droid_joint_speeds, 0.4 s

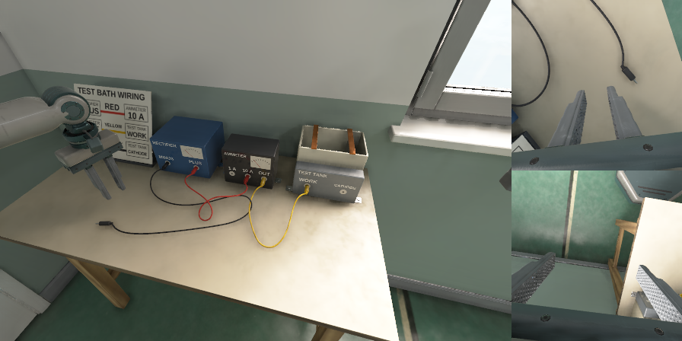R joints 108 62 -74 111 -69 115 -125, 488 -372 1114, 0 0 -100, 0 100 0, 128. L joints 87 79 -86 106 89 -91 98, 504 531 883, 0 0 -100, -94 33 0, 34. Torso joints 626. Base. Head 14 40. Camera 137 21 1360, 74 18 -65, 23 -97 0

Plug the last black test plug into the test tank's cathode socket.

[0.00, 0.00, 0.00, -0.01, 0.00, 0.00, 0.00, 0.00, -0.17, 0.32, -0.02, 0.24, -0.07, 0.19, 0.96, 0.74, 0.000, 0.000, 0.000, 0.000, 0.00, 0.00]
